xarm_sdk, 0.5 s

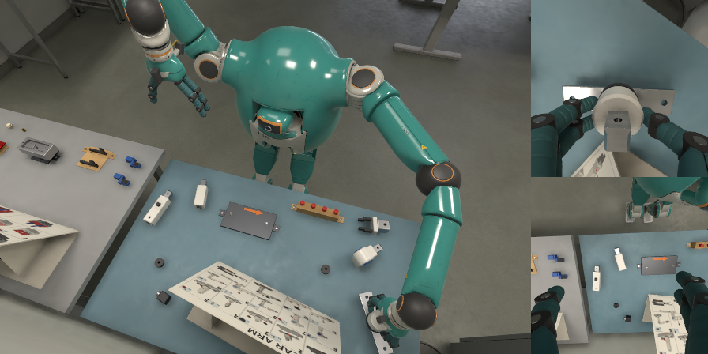R 290 -233 427, 0 0 -100, 0 100 0, 126, tips 0 -75 146, 12 74 147, -12 74 147. L 604 425 79, 0 1 -100, 89 45 0, 45, tips 0 31 145, 12 -32 146, -12 -31 146. Base. Camera 760 155 967, -50 -16 -85, -28 96 -1
right.set_servo_cartesian([290.1, -232.8, 427.1, 179.9, 0.2, 180.0])
right.set_gripper_position(850)
right.move_thumb(0.0, -74.9, 145.6)
right.move_index(11.5, 73.6, 146.7)
right.move_middle(-11.5, 73.6, 146.7)
left.set_servo_cartesian([603.9, 425.0, 78.8, 179.8, -0.2, 116.7])
left.set_gripper_position(303)
left.move_thumb(0.0, 30.8, 144.6)
left.move_index(11.5, -32.0, 146.2)
left.move_middle(-11.5, -30.7, 146.0)
base.move(0.0, 0.0, 0.0)

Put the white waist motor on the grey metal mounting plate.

right.set_servo_cartesian([289.8, -233.1, 426.9, 179.9, 0.2, 180.0])
left.set_servo_cartesian([601.7, 420.7, 89.1, 179.9, -0.3, 115.7])
left.set_gripper_position(204)
left.move_thumb(0.0, 0.0, 132.7)
left.move_index(11.5, -5.3, 138.2)
left.move_middle(-11.5, -6.1, 138.9)
base.move(0.1, 0.0, 0.0)
